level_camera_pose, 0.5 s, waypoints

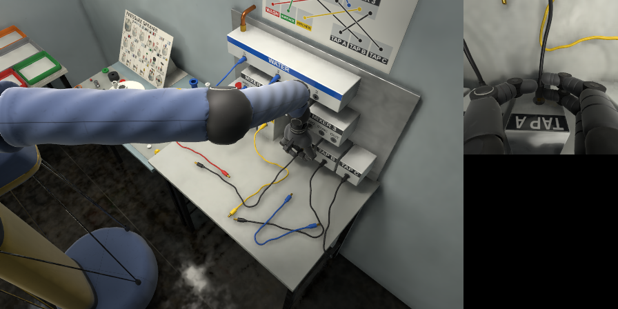R 199 1080 800, 10 99 10, -71 0 70, 7, tips 0 -17 158, 15 10 160, -15 14 160. Base. Camera 1961, -5 80 60, 100 6 0
R550770450510599510429500570007t500500500i500500500m500500500 B500500500

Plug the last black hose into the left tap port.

R551769451510599510428500570000t500507497i500493496m500494496
